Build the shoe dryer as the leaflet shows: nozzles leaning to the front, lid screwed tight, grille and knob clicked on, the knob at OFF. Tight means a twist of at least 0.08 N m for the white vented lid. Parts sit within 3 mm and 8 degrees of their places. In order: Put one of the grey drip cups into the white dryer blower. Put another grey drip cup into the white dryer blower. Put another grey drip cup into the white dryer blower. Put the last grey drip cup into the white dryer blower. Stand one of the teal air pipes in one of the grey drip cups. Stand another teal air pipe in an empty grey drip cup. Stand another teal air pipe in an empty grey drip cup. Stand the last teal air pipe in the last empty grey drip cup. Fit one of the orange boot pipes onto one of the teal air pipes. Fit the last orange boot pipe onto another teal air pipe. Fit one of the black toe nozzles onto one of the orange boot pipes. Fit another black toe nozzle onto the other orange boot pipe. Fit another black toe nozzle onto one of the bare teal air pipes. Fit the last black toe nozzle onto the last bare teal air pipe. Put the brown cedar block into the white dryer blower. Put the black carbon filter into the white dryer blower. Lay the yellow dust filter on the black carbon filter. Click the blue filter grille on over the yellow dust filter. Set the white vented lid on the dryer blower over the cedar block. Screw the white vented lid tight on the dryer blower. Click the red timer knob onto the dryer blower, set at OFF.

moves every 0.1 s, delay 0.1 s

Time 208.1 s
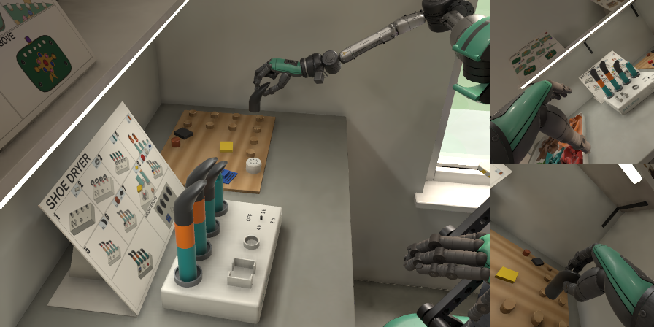C533 R513660602441580510421440514016t515530624i524561625m506561626r490542556l478542551e636597598 L567624369444579526571562466096t515512623i521394624m504394625r487393622l472396602e674649366

R491486454
R492485456
R492483455500501500500
R492482455
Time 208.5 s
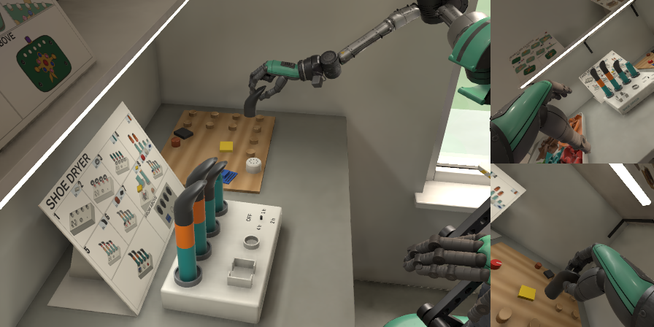C533 R510654582441580510421440514016t515530624i524561625m506561626r490542556l478542551e630592597 L567624369444579526571562466096t515512623i521394624m504394625r487393622l472396602e674649366

R491483455
R491484456
R491485455
R491485454500501501500
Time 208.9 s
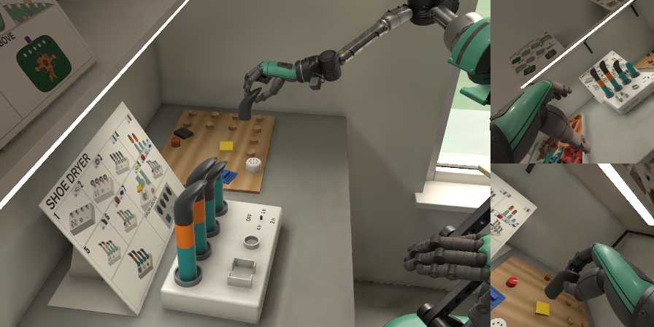C533 R506647563441580511421440515016t515530624i524561625m506561626r490542556l478542551e622593596 L567624369444579526571562466096t515512623i521394624m504394625r487393622l472396602e674649366

R492485454
R493486454
R492487455
R490487455
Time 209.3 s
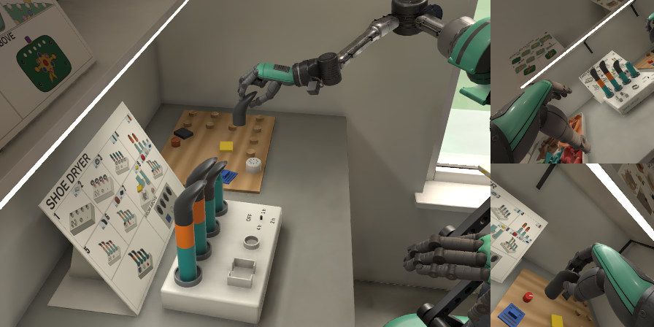C533 R502641544441580512422440516015t515531624i524561625m506561626r490542556l478542551e611601593 L567624369444579526571562466096t515512623i521394624m504394625r487393622l472396602e674649366

R489487455
R490489453500501500500
R490491452
R490494452
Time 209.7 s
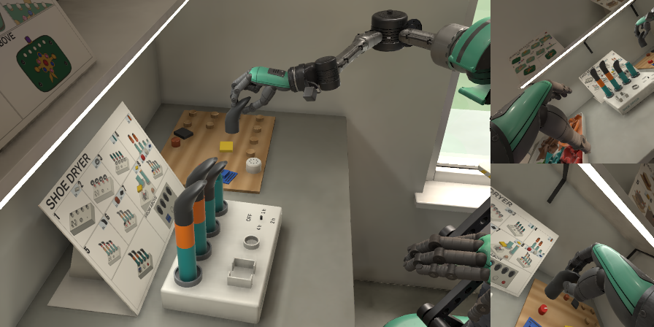C533 R497636525441580512422440516015t515531624i524561625m506561626r490542556l478542551e596610585 L567624369444579526571562466096t515512623i521394624m504394625r487393622l472396602e674649366

R489495452e468517464
R490496454e471513463
R491498456e475511464
R493500461t500521493
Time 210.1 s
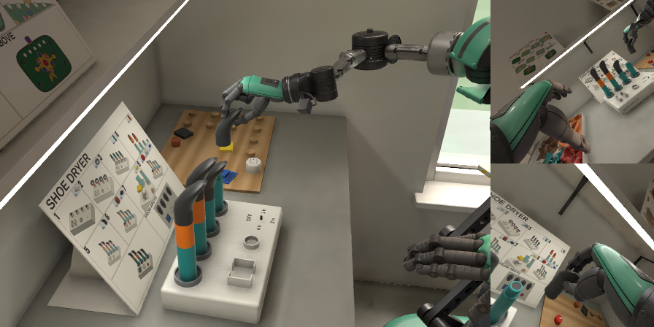C533 R493634505441580512422440517015t515531624i524561625m506561626r490542556l478542551e582618570 L567624369444579526571562466096t515512623i521394624m504394625r487393622l472396602e674649366

R494501466
R496505476
R498511487
R499512495
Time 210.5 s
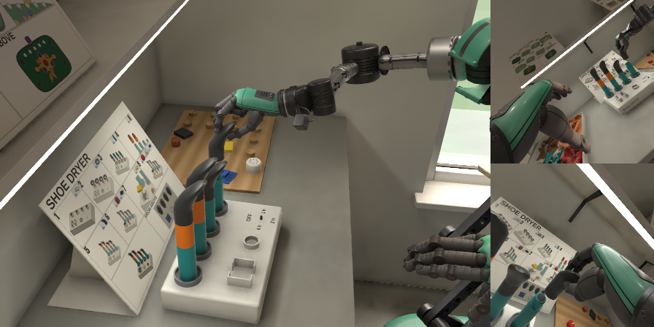C533 R490635490441580512422440517015t514531624i524561625m506561626r490542556l478542551e575622558 L567624368444579526571562466096t515512623i521394624m504394625r487393622l472396602e674649365

R499510499
hold
R500501500
hold
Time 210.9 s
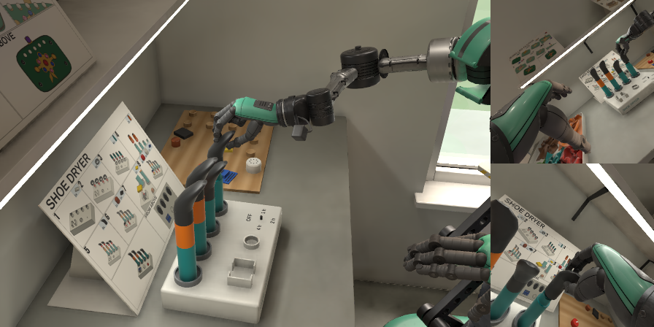C533 R489639489441580512422440517015t514531624i524561625m506561626r490542556l478542551e575624556 L567624369444579526571562466096t515512623i521394624m504394625r487393622l472396602e674649366

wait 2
R500500500
R500501499
R500503498500501501500
R499504498
R499504499501501501500
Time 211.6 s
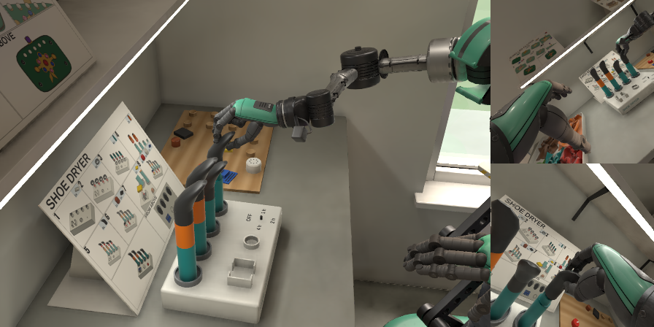C533 R489639489441579512422439517015t514531624i524561625m506561626r490542556l478542551e575624556 L567624369444579526571562466096t515512623i521394624m504394625r487393622l472396602e674649366

R499503500
R500503500
R501504500
R501504500
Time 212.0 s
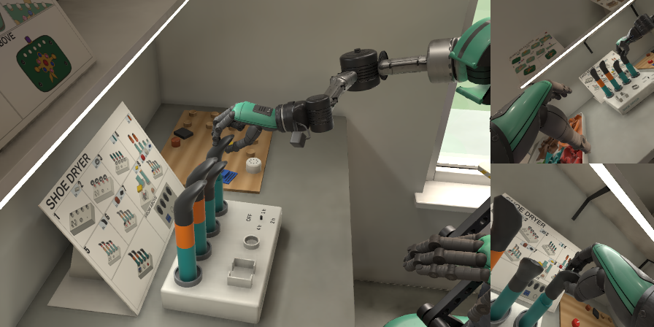C533 R489641489440579514423438517015t514531624i524561625m506561626r490542556l478542551e575625555 L567624369444579526571562466096t515512623i521394624m504394625r487393622l472396602e674649366

R501505500
R500505500
R500506500
R500506500
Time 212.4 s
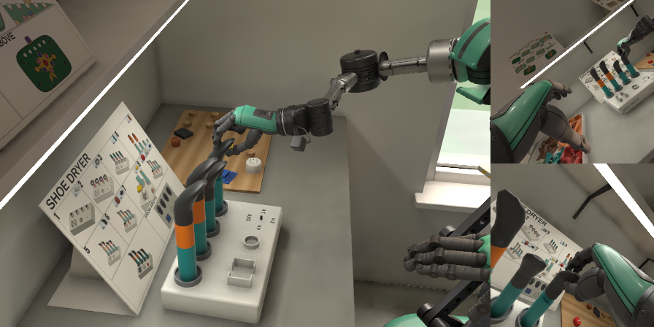C533 R489643489440579514423439517015t514531624i524561625m506561626r490542556l478542551e575626555 L567624369444579526571562466096t515512623i521394624m504394625r487393622l472396602e674649366

R500505499
R500504499
R500504500
R500504501
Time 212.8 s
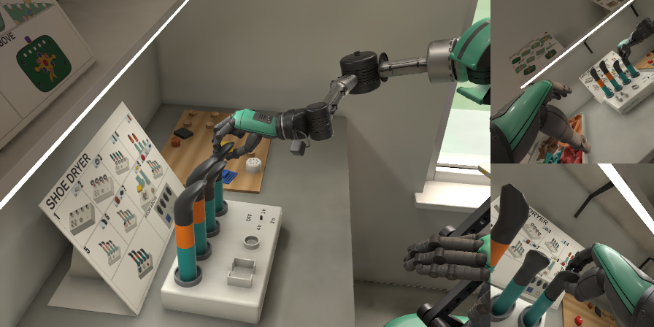C533 R489645488440579514423438517015t514531624i524561625m506561626r490542556l478542551e575627555 L567624369444579526571562466096t515512623i521394624m504394625r487393622l472396602e674649366

R500503501
R500503500
hold
hold
